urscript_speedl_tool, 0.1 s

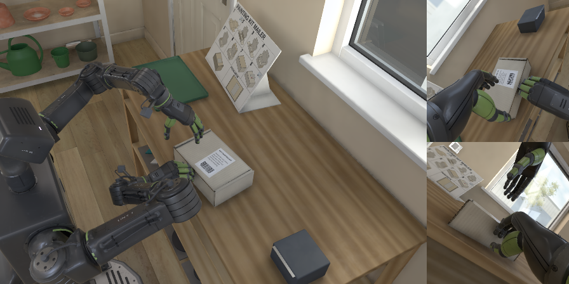R -72 999 831, 67 67 32, 57 -74 35, 17, tips 15 30 125, 21 63 125, 4 62 125, -13 63 121, -27 65 109. L -80 869 882, -3 100 0, -100 -3 8, 82, tips 15 0 125, 21 -97 126, 4 -96 126, -13 -94 123, -29 -95 107. Base. Camera 1843, 2 71 70, 100 -2 0

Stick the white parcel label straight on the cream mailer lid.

speedl(in_tool([0.008, 0.038, 0.045, 0.00, 0.00, 0.00]), a=5) # right
rq_move(208) # right
set_thumb([0.000, 0.000, 0.000]) # right
set_index([0.000, 0.000, 0.000]) # right
set_middle([-0.010, 0.011, 0.005]) # right
set_ring([0.000, 0.000, 0.000]) # right
set_little([0.000, 0.000, 0.000]) # right
speedl(in_tool([-0.075, 0.179, -0.019, 0.08, 0.01, -0.73]), a=5) # left
rq_move(0) # left
set_thumb([0.000, 0.011, -0.003]) # left
set_index([0.000, 0.000, 0.000]) # left
set_middle([0.000, -0.010, -0.005]) # left
set_ring([-0.004, -0.019, -0.011]) # left
set_little([0.013, -0.024, -0.017]) # left
set_base([0.000, 0.000, 0.00])
